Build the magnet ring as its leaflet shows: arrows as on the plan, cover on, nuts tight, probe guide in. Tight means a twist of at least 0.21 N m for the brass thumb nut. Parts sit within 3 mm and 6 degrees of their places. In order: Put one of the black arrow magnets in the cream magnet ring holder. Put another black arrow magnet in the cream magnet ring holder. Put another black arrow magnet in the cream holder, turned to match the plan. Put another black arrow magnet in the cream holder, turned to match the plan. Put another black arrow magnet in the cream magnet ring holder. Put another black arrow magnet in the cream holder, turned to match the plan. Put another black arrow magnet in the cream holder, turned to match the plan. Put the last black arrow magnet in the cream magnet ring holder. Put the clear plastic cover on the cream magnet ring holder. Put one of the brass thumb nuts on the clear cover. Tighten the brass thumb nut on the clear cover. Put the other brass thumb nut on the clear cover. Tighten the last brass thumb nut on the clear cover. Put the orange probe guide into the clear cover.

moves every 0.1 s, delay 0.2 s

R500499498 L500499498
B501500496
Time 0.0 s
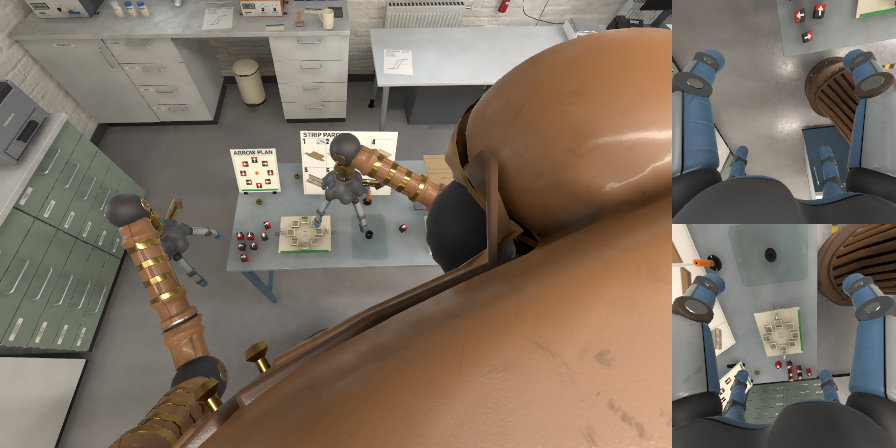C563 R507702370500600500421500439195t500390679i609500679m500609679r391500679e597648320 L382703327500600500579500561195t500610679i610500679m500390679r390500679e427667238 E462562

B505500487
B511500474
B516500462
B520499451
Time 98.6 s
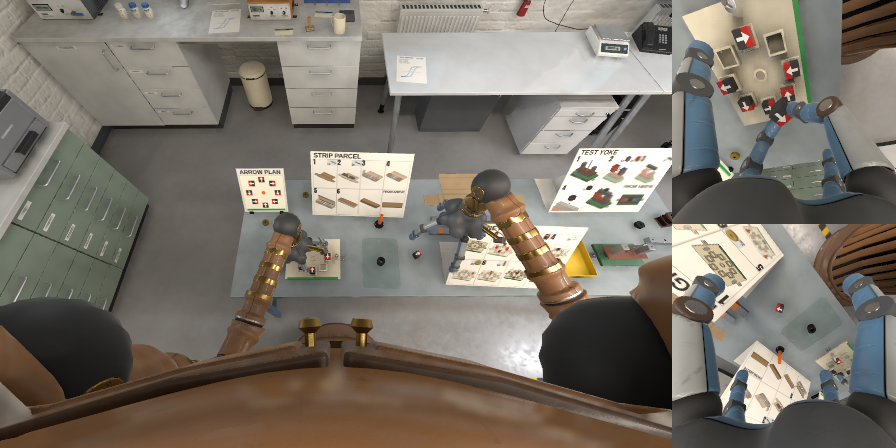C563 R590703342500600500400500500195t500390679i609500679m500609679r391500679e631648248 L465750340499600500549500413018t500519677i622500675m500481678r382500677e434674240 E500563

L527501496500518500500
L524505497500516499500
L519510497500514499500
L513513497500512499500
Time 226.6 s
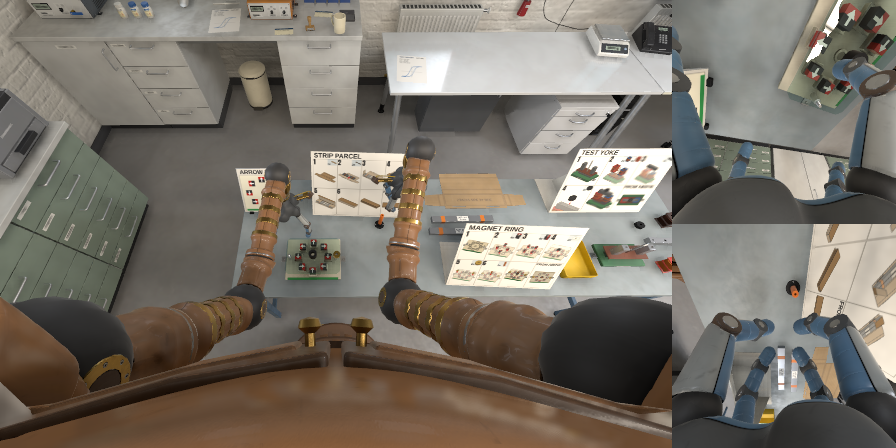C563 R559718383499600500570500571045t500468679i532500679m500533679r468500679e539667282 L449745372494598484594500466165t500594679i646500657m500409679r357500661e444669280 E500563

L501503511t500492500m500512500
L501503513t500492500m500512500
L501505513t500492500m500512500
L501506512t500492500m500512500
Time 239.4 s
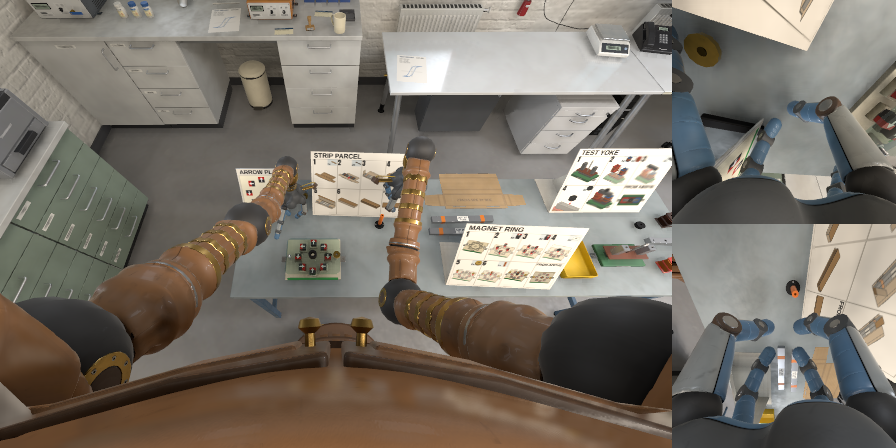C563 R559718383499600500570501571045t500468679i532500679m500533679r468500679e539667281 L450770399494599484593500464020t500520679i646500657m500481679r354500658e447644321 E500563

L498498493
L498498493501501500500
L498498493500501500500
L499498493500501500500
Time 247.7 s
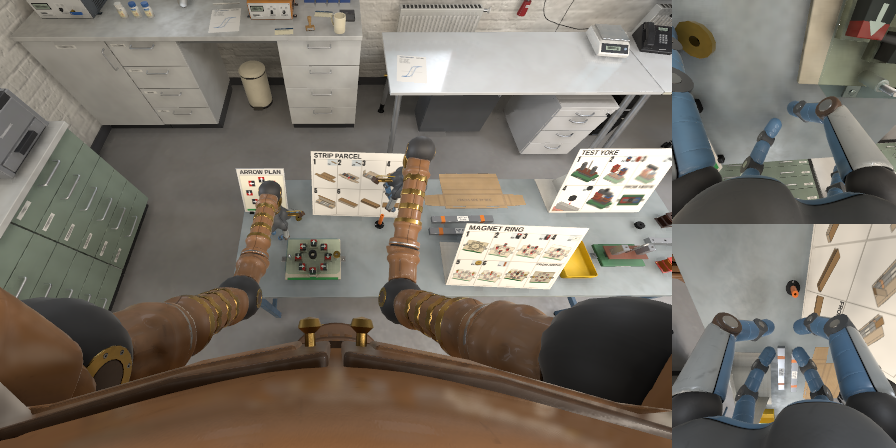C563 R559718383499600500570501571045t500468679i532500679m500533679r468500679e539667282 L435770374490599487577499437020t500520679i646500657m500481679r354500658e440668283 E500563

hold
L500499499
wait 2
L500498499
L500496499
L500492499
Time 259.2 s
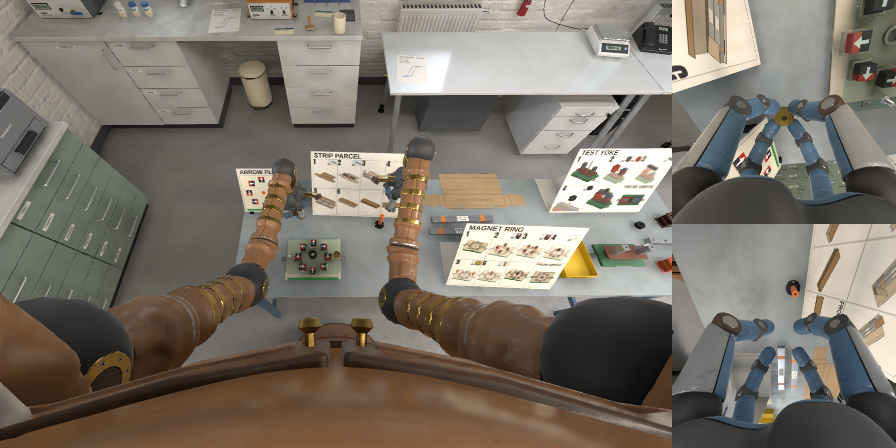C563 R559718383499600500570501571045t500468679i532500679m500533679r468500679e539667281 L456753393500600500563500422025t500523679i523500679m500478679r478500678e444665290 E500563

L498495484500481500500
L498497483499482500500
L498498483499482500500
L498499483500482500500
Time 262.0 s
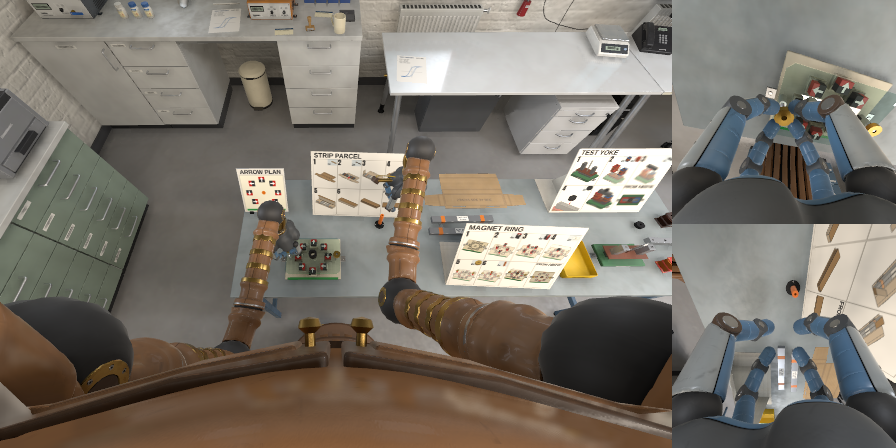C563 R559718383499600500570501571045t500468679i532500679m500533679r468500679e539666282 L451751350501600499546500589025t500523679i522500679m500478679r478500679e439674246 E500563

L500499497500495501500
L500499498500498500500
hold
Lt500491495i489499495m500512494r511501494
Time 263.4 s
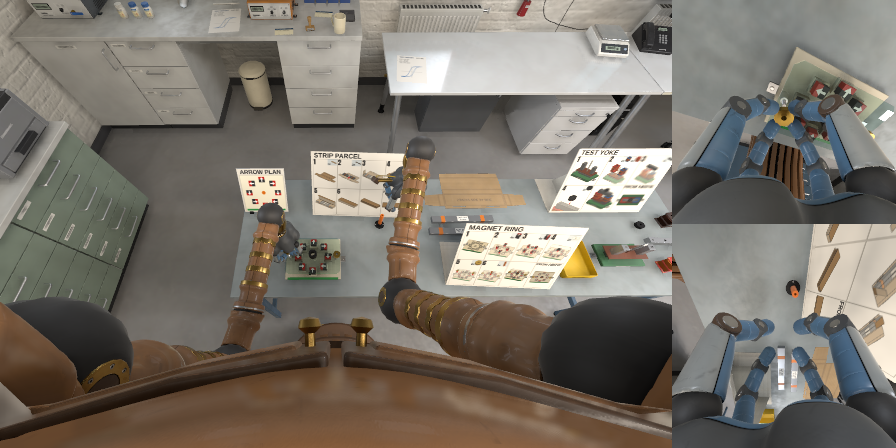C563 R559718383499600500570500571045t500468679i532500679m500533679r468500679e539666282 L451751348501600499535501594025t500522679i523499679m499478679r478500678e438674245 E500563

L500504499
L500504499
L500505498
L500505498
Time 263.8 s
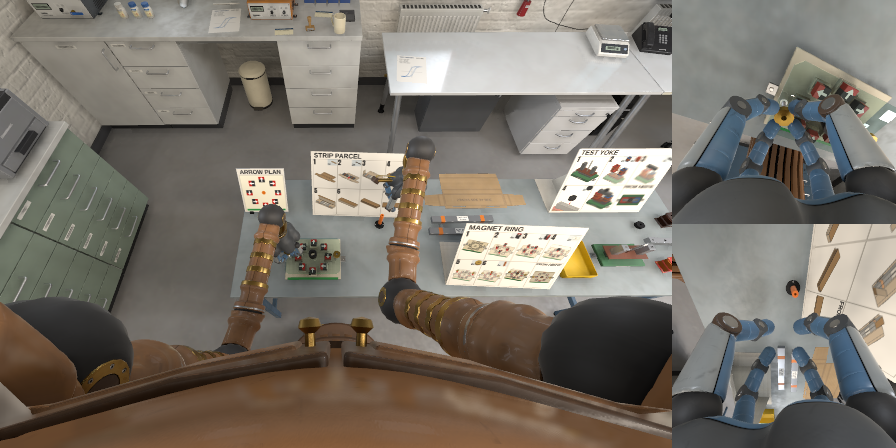C563 R559718383499600500570500571045t500468679i532500679m500533679r468500679e539666282 L451753348501600499535501594025t500522679i523500679m499478679r478500678e438674245 E500563

L500504499
L500504499
L501504499
L501503499
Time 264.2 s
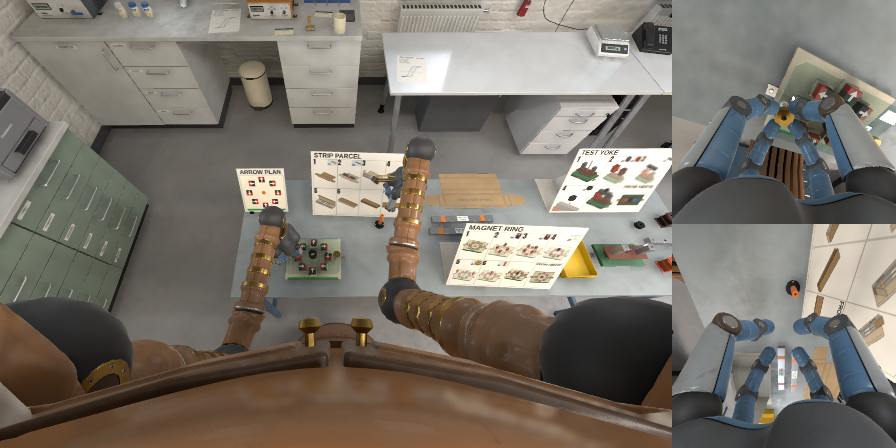C563 R559718383499600500570500571045t500468679i532500679m500533679r468500679e539666282 L451756348501600499535501594025t500522679i523500679m499478679r478500678e438674245 E500563

L500502499
L500502499
L500502499
L500501499
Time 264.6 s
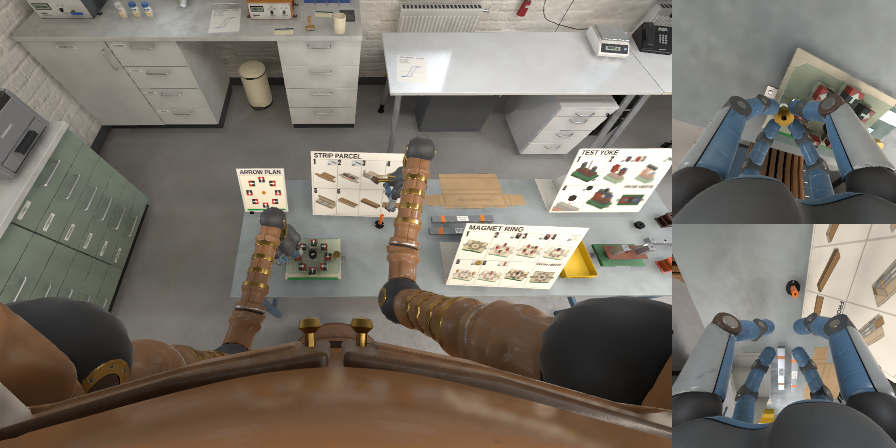C563 R559718383499600500570500571045t500468679i532500679m500533679r468500679e539666282 L451758348501600499535501594025t500522679i523500679m499478679r478500678e438674245 E500563

L500501499
L500501499i488501494m501513493r510500495
L500501499
hold
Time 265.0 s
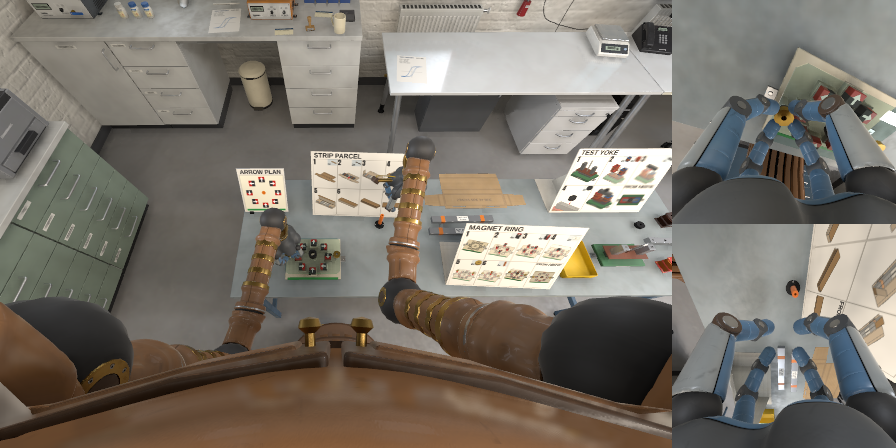C563 R559718383499600500570500571045t500468679i532500679m500533679r468500679e539666282 L451758348501600499535501594025t500522679i523500679m500478679r478500678e439674245 E500563

L500500499
L500501499
L500501499
L500499499
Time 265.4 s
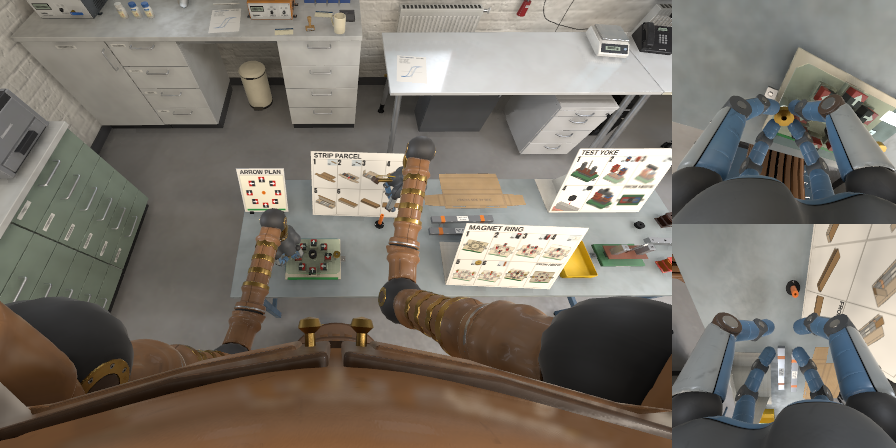C563 R559718383499600500570500571045t500468679i532500679m500533679r468500679e539666282 L451759348501600499535501594025t500523679i523500679m500478679r478500678e439674245 E500563

hold
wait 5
L500500499500506500500
L500500499501515500500
L500500499501522500500
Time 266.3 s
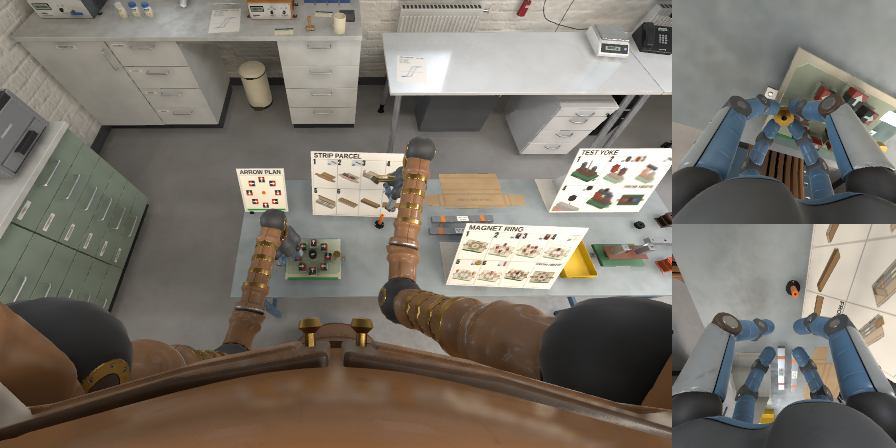C563 R559718383499600500570500571045t500468679i532500679m500533679r468500679e539666282 L451759348501600499535501594025t500523679i522500679m500478679r478500678e438674245 E500563

L500501499500528500500
L500500499500531500500
L500500499500532500500
L500500499500532500500
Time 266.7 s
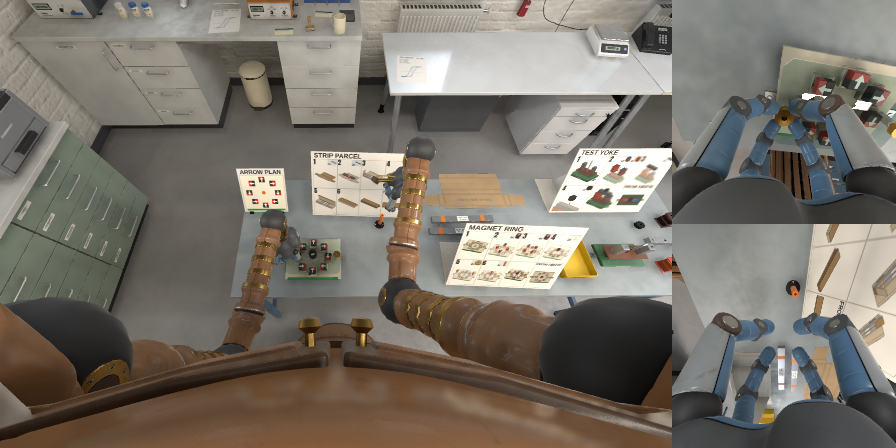C563 R559718383499600500570500571045t500468679i532500679m500533679r468500679e539666282 L451759348500600500567500574025t500523679i522500679m499478679r478501678e438674245 E500563

L500500499500531500500
L500500499500531500500
L500500499500531500500
L500500499500531500500
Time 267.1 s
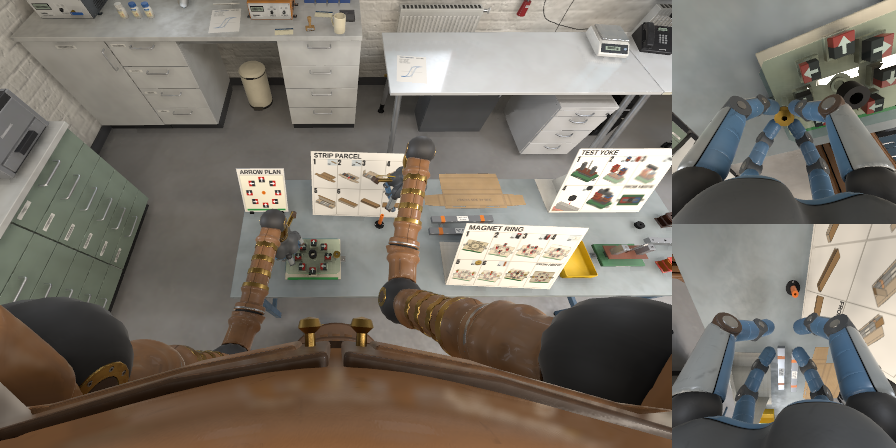C563 R559718383499600500570501571045t500468679i532500679m500533679r468500679e539666282 L451759348500600500592500539025t500523679i522500679m499478679r478501678e438674245 E500563

L501500499500532500500i489502495m502512494r510499495
L501501499500532500500
L500500499500531499500
L500500499500531499500
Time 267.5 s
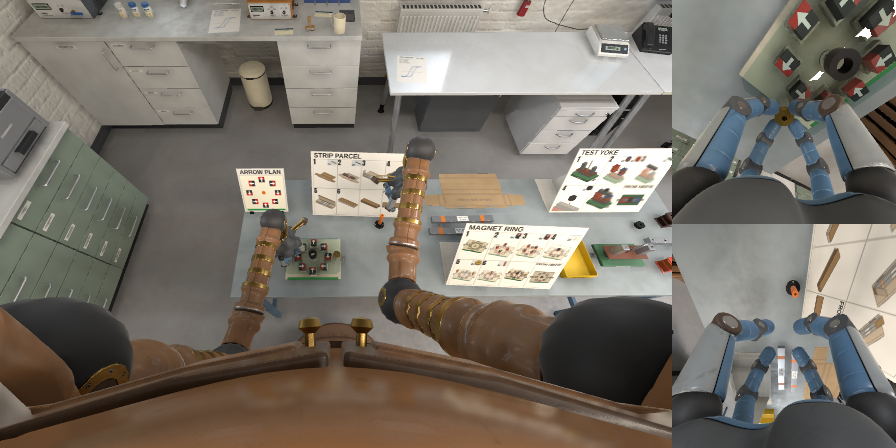C563 R559718383499600500570500571045t500468679i532500679m500533679r468500679e539666282 L451759348500600499600500491025t500523679i522500679m499478679r478501678e438674245 E500563

L500500499500531500500
L500500499500531500500
L501500499500531500500
L501500499501532500500
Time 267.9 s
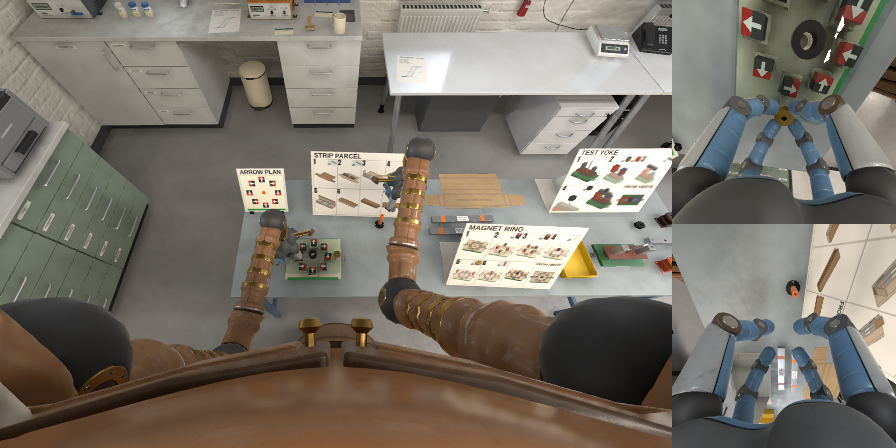C563 R559718383499600500570500571045t500468679i532500679m500533679r468500679e539666282 L451759348500600499584499445025t500523679i522500679m500478679r478500678e438674246 E500563

L500500499501532500500
L500500498500531500500
L500500499500531500500
L500500499500531500500
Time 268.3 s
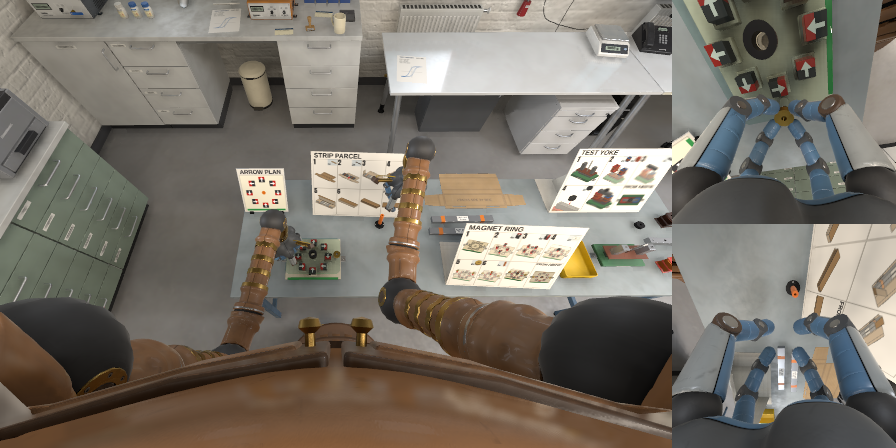C563 R559718383499600500570500571045t500468679i532500679m500533679r468500679e539666282 L451759348500600500542500409025t500522678i522500679m500478679r478500678e437674245 E500563

L500500498500531500500
L500500498500532500500
L500500499500532500500
L500500499500531500500
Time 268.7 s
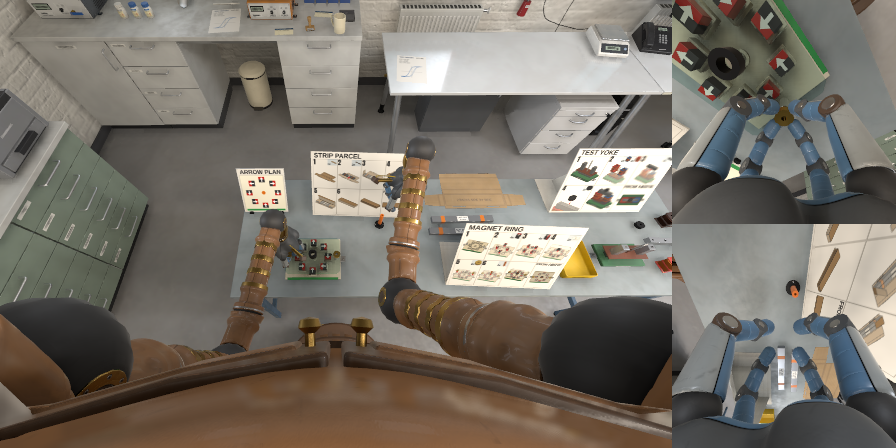C563 R559718383499600500570501571045t500468679i532500679m500533679r468500679e539666282 L451759348500600500501500400025t500522678i522500679m500478679r478500678e437674245 E500563

L500500498500531500500
L500500498500531500500
L500500499500531500500
L500501499500531500500
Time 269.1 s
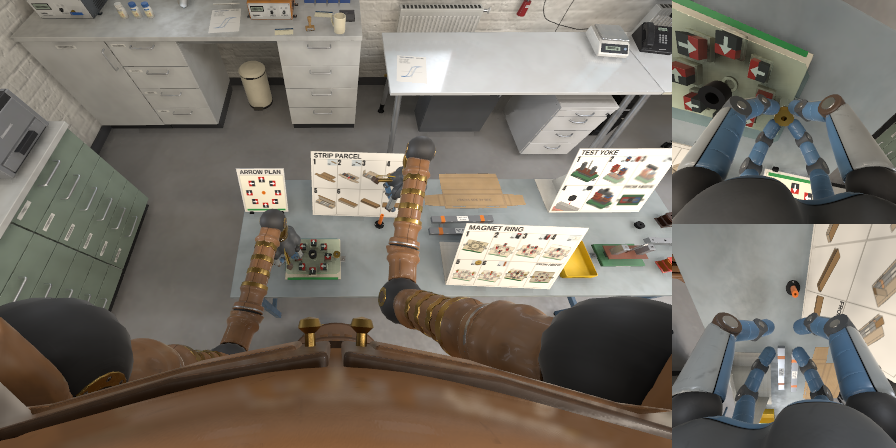C563 R559718383499600500570501571045t500468679i532500679m500533679r468500679e539666282 L451760348501600500448500415025t500522678i522500679m500478679r478500678e437674245 E500563

L500500498500532500500
L500500498501532500500
L500500499501531500500
L500500499500531500500
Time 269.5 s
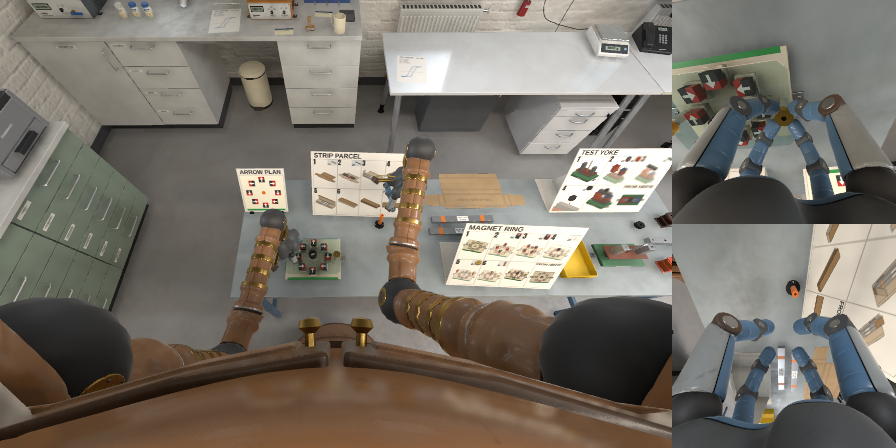C563 R559718383499600500570500571045t500468679i532500679m500533679r468500679e539667282 L451760348501600500417500444025t500522678i522500679m499478679r478500678e437674246 E500563

L500500499500531500500
L500500499500531500500
L500500499500531500500
L500500499501532500500
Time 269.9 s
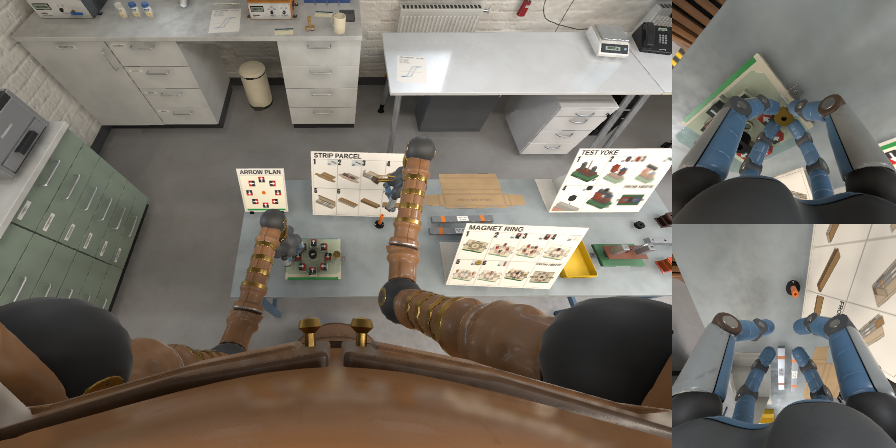C563 R559718383499600500570500571045t500468679i532500679m500533679r468500679e539666282 L451760348501600500401501490025t500522678i522500679m499478679r478500678e436674246 E500563

L500500499501532500500
L500500499500531500500
L500500499500531500500
L500500499501531500500i488502494m503512493r510499495
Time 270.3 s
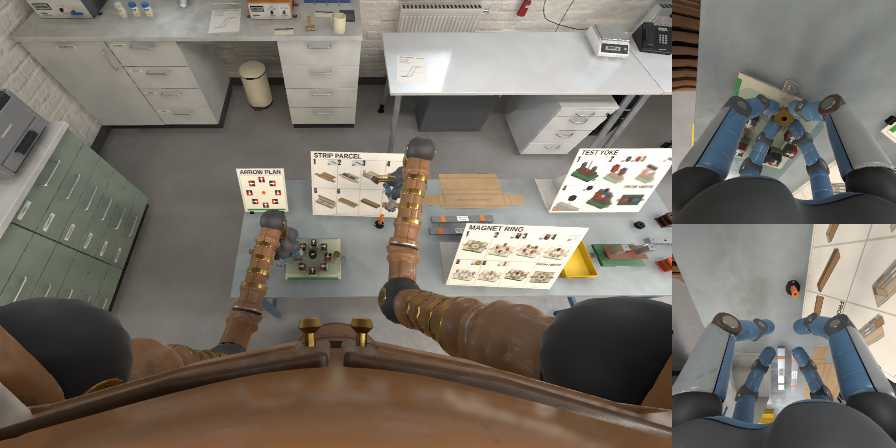C563 R559718383499600500570500571045t500468679i532500679m500533679r468500679e539666282 L451760348501600500410501544025t500522678i522500679m499478679r478500678e436674246 E500563

L500500499501531500500
L500500499500531500500
L500500499500532500500
L500500499500531500500
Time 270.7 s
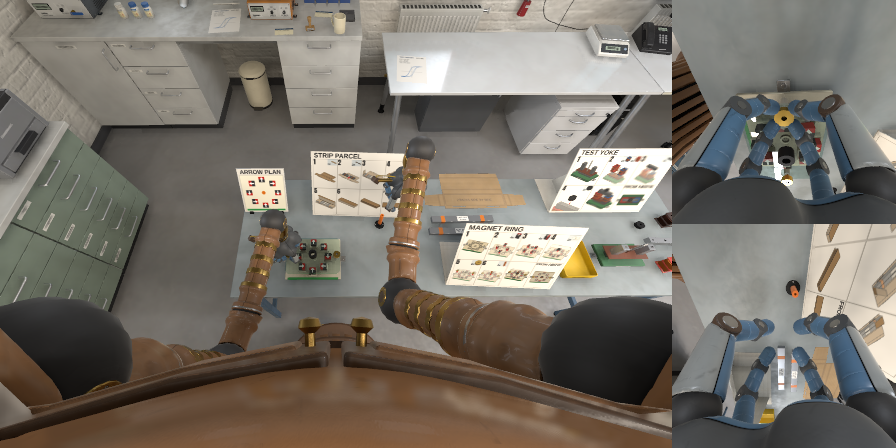C563 R559718383499600500570501571045t500468679i532500679m500533679r468500679e539666282 L451760348501600500441501581025t500522678i522500679m500478678r478500678e436674246 E500563

L500500499500526500500
L500500499501521500500
L500500499501512500500
L500500499500504500500
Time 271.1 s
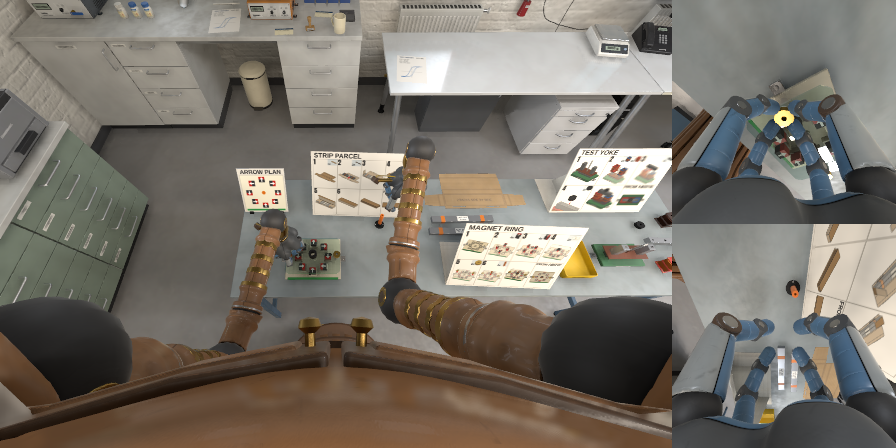C563 R559718383499600500570500571045t500468679i532500679m500533679r468500679e539666282 L451760348500600499481501598025t500522678i522500679m500478678r478500678e436674246 E500563

hold
Lm502512494
Lt500493497i490501495m501510495r508499496
Lt500498499i496501499m500504499r503500499
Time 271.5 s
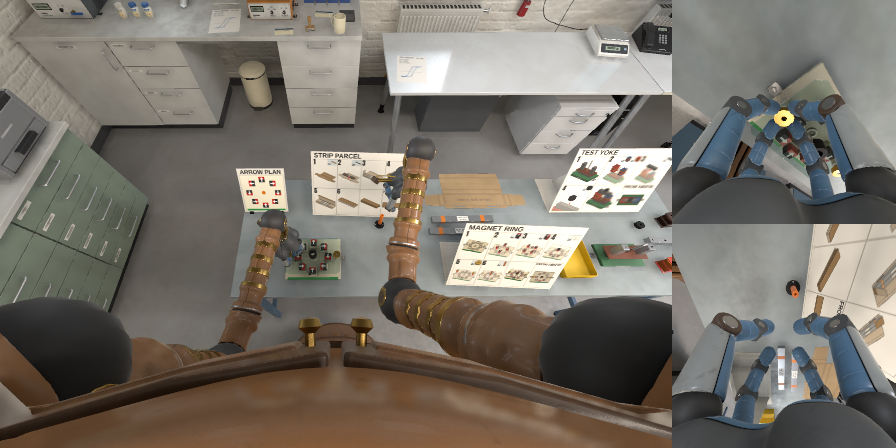C563 R559718383499600500570500571045t500468679i532500679m500533679r468500679e539666282 L451760348500600500488500599025t500522678i522500679m500478678r478500678e436674246 E500563

Lt500501500i501500500m500499500r499500500
Lt500501500i501500500r499500500
Lt500502500i502500500m501498500r498500500
Lt500502500i502500500m501498500r498500500
L500500499t500505500i506500500m500495500r495500500
Lt500505500i506500500m500494500r495500500
Lt500504500r495500500
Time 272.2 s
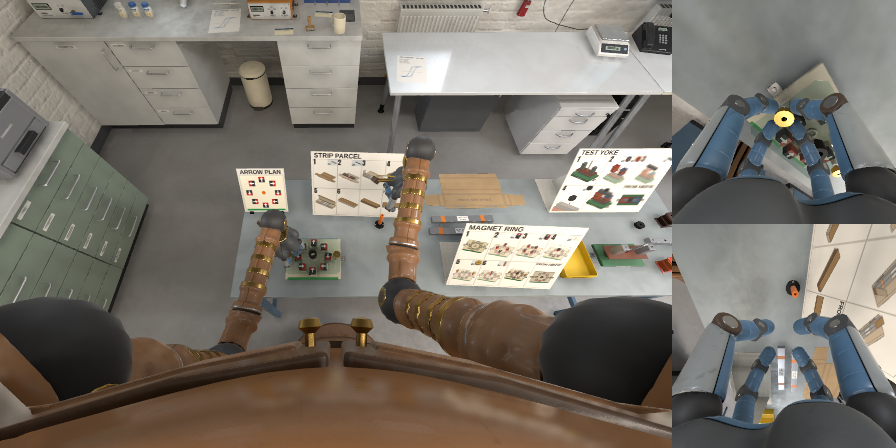C563 R559718383499600500570501571045t500468679i532500679m500533679r468500679e539666282 L451760348500600500488500599031t500526679i525500679m500475679r475500679e436674246 E500563

hold
L500499499500499500500
L500499499500494500500
L501498499500486500500
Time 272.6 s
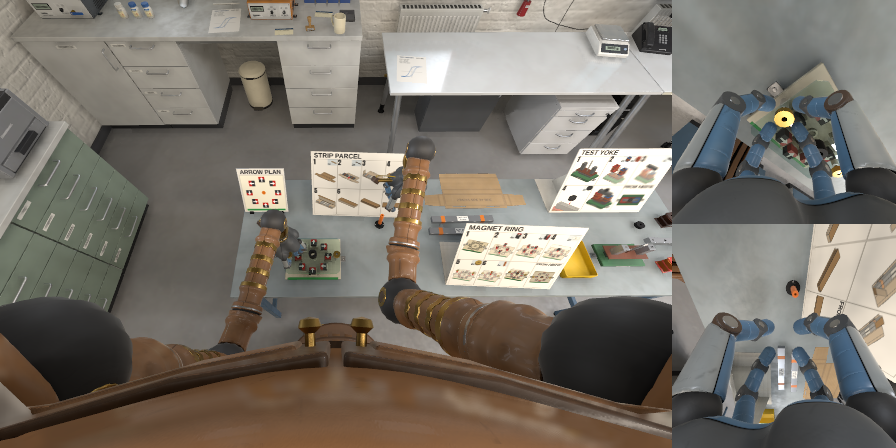C563 R559718383499600500570500571045t500468679i532500679m500533679r468500679e539666282 L451760348500600500487501599041t500530679i530500679m500470679r469500678e436674246 E500563

L501498499500473500500
L500498499500461500500
L499499499500455500500
L500500499500453500500
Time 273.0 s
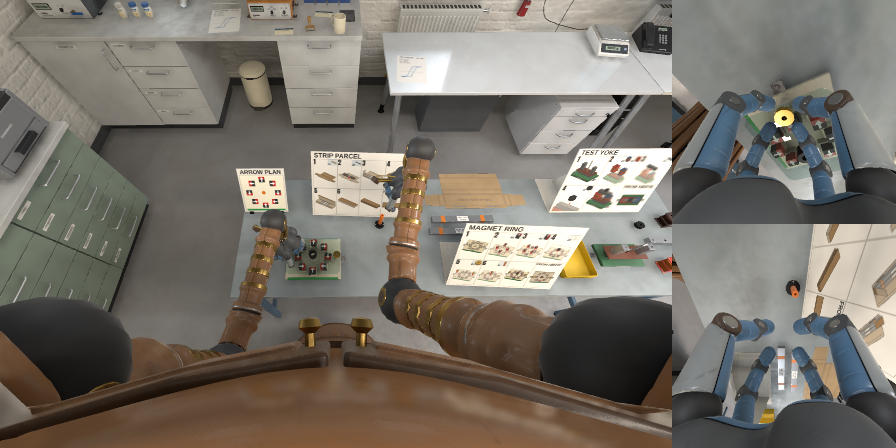C563 R559718383499600500570500571045t500468679i532500679m500533679r468500679e539666282 L451760348501600500457501590041t500530679i531500679m500470679r469500679e436674246 E500563

L501500499500454500500
L500499500500454500500
L500499500500454500500
L500499499499454500500
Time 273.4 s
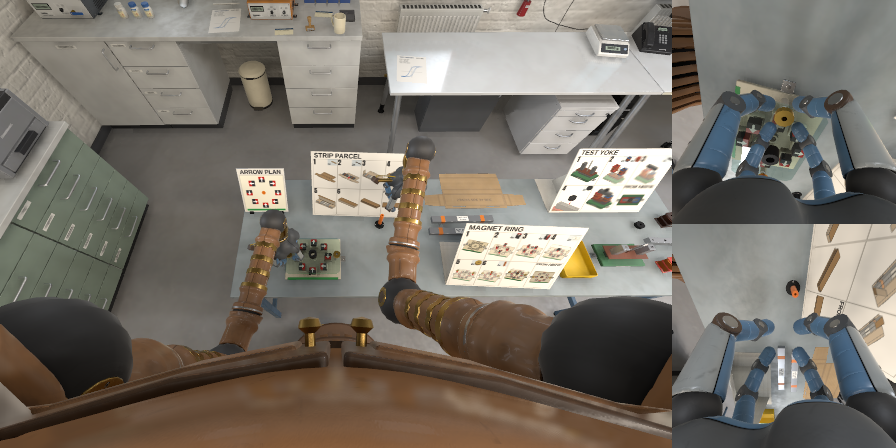C563 R559718383499600500570500571045t500468679i532500679m500533679r468500679e539666282 L451760348501600500408501540041t500530679i531500679m500470679r469500679e436674245 E500563

L500499499499454500500
L500499499500454500500
L500500499500454500500
L500500499500454500500
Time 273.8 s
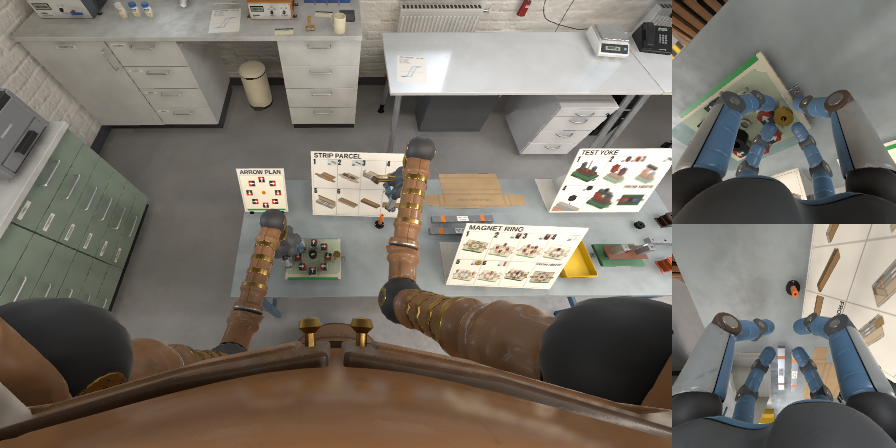C563 R559718383499600500570500571045t500468679i532500679m500533679r468500679e539666282 L451759348501600500405501469041t500530679i531500679m500470679r469500679e437674246 E500563

L501499499500454500500
L501499499499454500500
L500499499499454500500
L500499499500454500500
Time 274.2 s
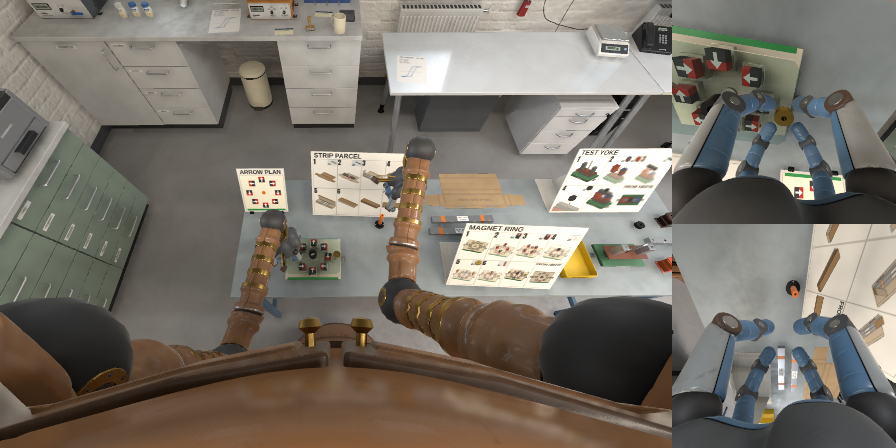C563 R559718383499600500570500571045t500468679i532500679m500533679r468500679e539666282 L451760348501600500457500410041t500530679i531500679m500470679r469500679e438674245 E500563

L500499499500454500500
L500500499500453500500
L500500499500454500500
L500499499500454500500
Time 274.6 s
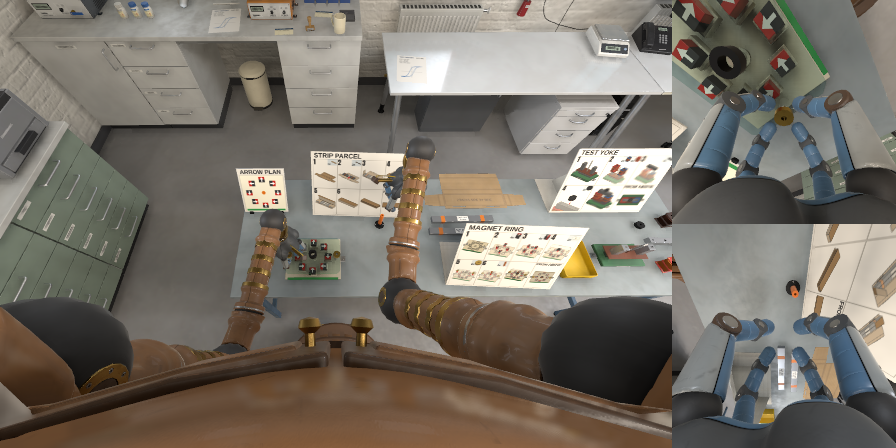C563 R559718383499600500570500571045t500468679i532500679m500533679r468500679e539666282 L451760348500600500528500404041t500530679i531500679m500470679r469500679e438674245 E500563

L500499499500454500500
L500499498500454500500
L500499498500454500500
L500499499500454500500
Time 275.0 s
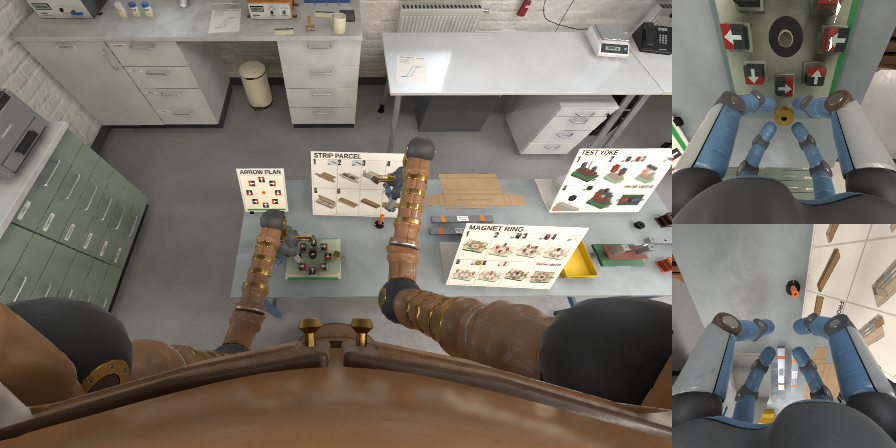C563 R559718383499600500570500571045t500468679i532500679m500533679r468500679e539666282 L451760348500600500579500438041t500530679i531500679m500470679r469500679e438674245 E500563

L501500499500454500500
L500500499500454500500
L500499499500454500500
L500499499500454500500
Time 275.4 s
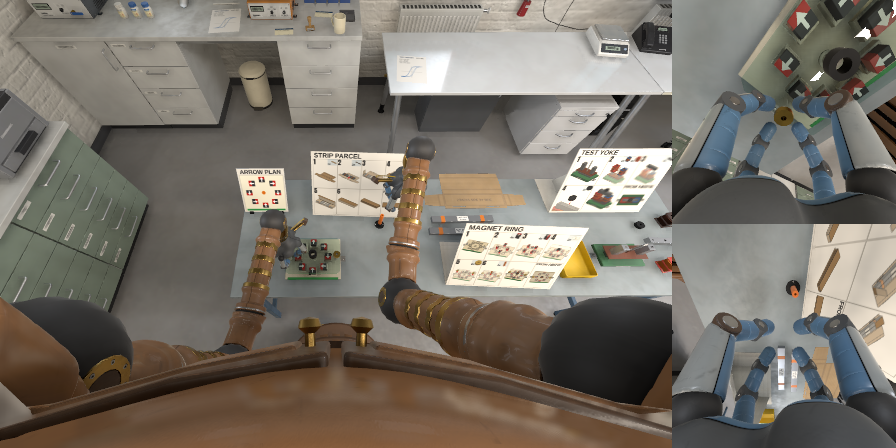C563 R559718383499600500570500571045t500468679i532500679m500533679r468500679e539666282 L451760348500600500599500515041t500530679i531500679m500470679r469500679e439674245 E500563

L500499499500454500500
L501499499500454500500
L500499499500454500500
L500500499500463500500
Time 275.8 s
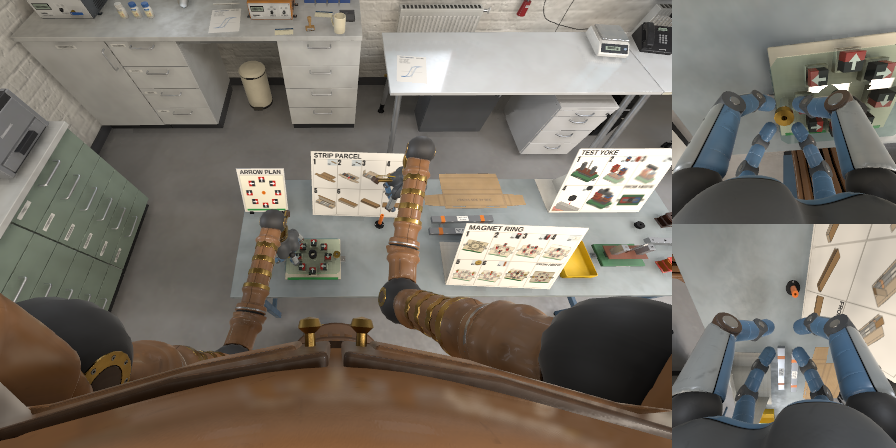C563 R559718383499600500570500571045t500468679i532500679m500533679r468500679e539666282 L451759348501600500571500570041t500530679i531500679m500470679r469500679e439674245 E500563

L500500499500482500500
hold
L500499500500500500500
Lt500495500i494500500m500505500r504500500
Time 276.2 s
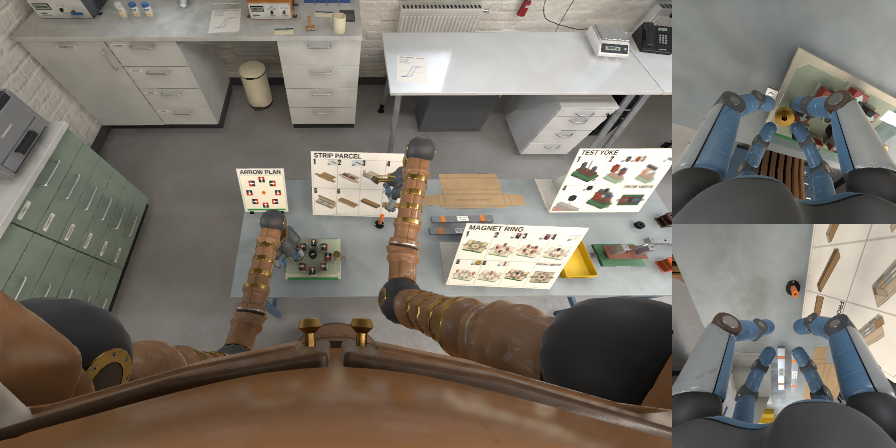C563 R559718383499600500570500571045t500468679i532500679m500533679r468500679e539666282 L451760348501600500535500594041t500530679i531500679m500470679r469500679e440674245 E500563

L501499499
Lt500495500i494500500m500505500r504500500
Lt500495500i494500499m500505500r505500500
Lt500495500i494500499m500505500
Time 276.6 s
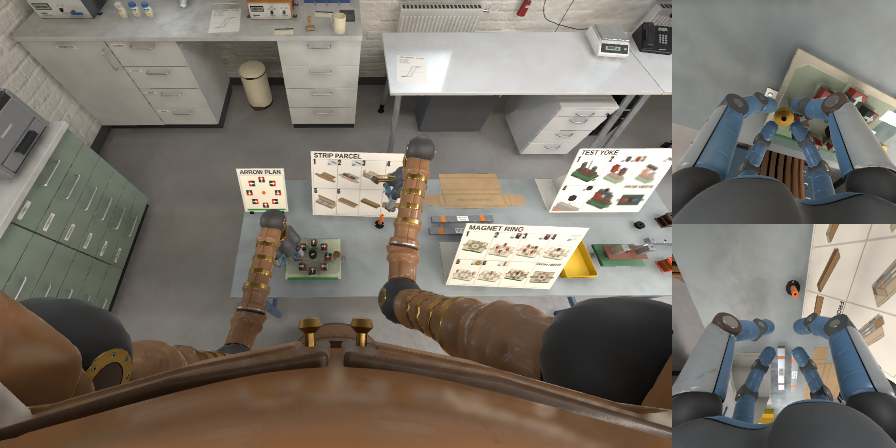C563 R559718383499600500570500571045t500468679i532500679m500533679r468500679e539666282 L451760348501600500535500594032t500525679i525500679m500474679r473500679e440674245 E500563

Lt500495500i494500500m500505500r505500500
Lt500500499i500500499m500503500r505500500
Lt500501499i500500499m500501499r505500500
Lt500496498i494500497m500506497r503500498
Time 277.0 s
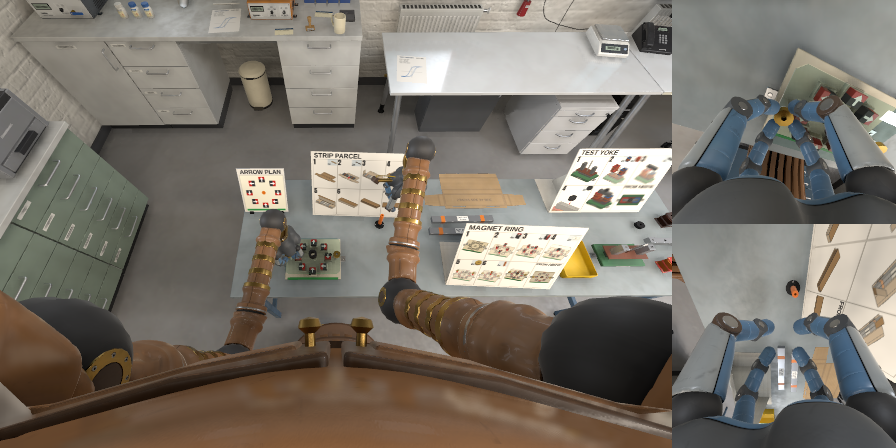C563 R559718383499600500570500571045t500468679i532500679m500533679r468500679e539666282 L451759348501600500535500594026t500522679i522500680m500477680r477500679e440674245 E500563

Lt500492497i488500495m500510495r506500495
Lt500492497r507500495
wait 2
L500499499500504500500
L500500499500511500500
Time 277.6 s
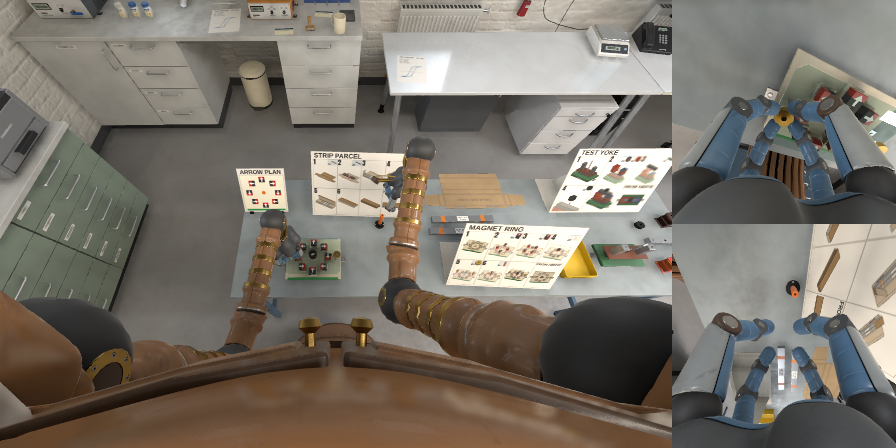C563 R559718383499600500570500571045t500468679i532500679m500533679r468500679e539666282 L451760348501600500535500594024t500521679i521500679m500478679r478500678e440674245 E500563

L500500499500519500500
L500500498500527500500
L500501498500531500500t500493497i489501495m502511495r509500496
L500501499500531500500t500492496i488501494m502512494r510499495
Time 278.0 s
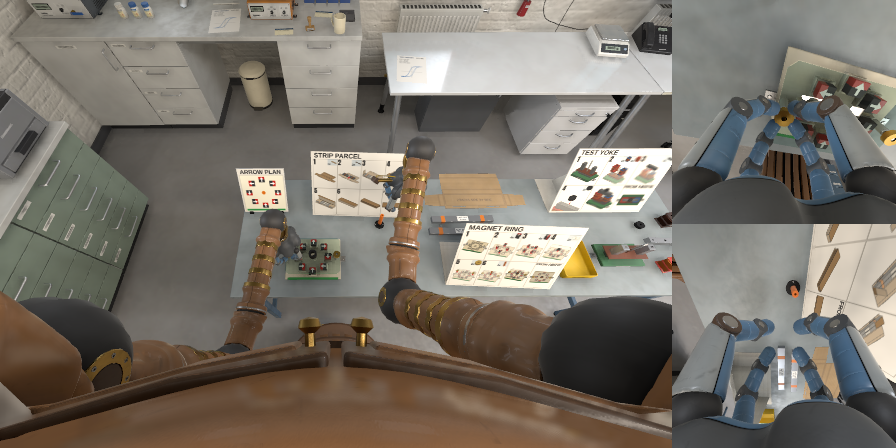C563 R559718383499600500570500571045t500468679i532500679m500533679r468500679e539667282 L451760348501600500555500584024t500521679i521500679m499478679r478500678e440674245 E500563

L500500499500531500500t500491496i487501494m502513494r511499495
L500500498500532500500
L500500499500532500500r511500495
L500500499500531500500m500513494
